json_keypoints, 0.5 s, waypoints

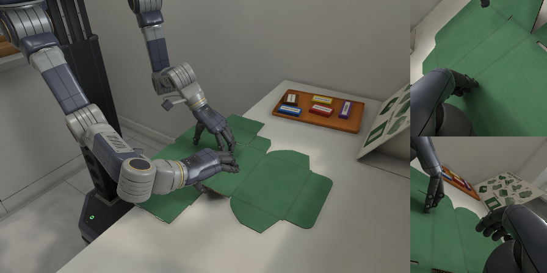R 612 -118 65, 15 48 -86, 25 83 50, 70, tips 15 5 124, 21 89 126, 4 90 126, -12 90 122, -27 92 108. L 493 23 18, -3 1 -100, -100 -2 3, 96, tips 17 11 123, 21 -105 125, 3 -106 125, -13 -107 122, -28 -104 102. Base. Camera 929 -552 565, -51 64 -57, 80 60 -4
{"right": {"points": [594.1, -175.6, 169.0, 600.6, -154.7, 42.8, 622.8, -80.6, 88.0], "thumb": [15.4, 4.8, 124.1], "index": [21.1, 89.1, 125.6], "middle": [4.3, 89.6, 125.5], "ring": [-12.4, 90.0, 121.6], "little": [-27.4, 92.0, 108.2]}, "left": {"points": [496.0, 22.7, 138.1, 434.7, 22.0, 19.7, 550.6, 24.7, 16.5], "thumb": [17.0, 11.4, 123.3], "index": [21.3, -104.8, 124.6], "middle": [2.7, -106.5, 124.6], "ring": [-12.5, -106.9, 121.6], "little": [-28.2, -104.4, 102.2]}, "base": [0.0, 0.0, 0.000]}

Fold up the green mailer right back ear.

{"right": {"points": [596.8, -96.8, 171.5, 600.6, -83.7, 44.3, 623.5, -7.9, 83.5], "thumb": [16.4, 5.9, 125.0], "index": [21.1, 88.7, 125.7], "middle": [4.3, 89.7, 125.5], "ring": [-12.5, 89.9, 121.6], "little": [-27.4, 92.0, 108.4]}, "left": {"points": [497.8, 23.0, 131.4, 433.4, 21.7, 14.7, 549.2, 24.2, 8.5], "thumb": [15.9, 11.8, 123.3], "index": [21.3, -106.1, 124.4], "middle": [5.6, -106.3, 126.6]}, "base": [0.1, 0.0, 0.000]}
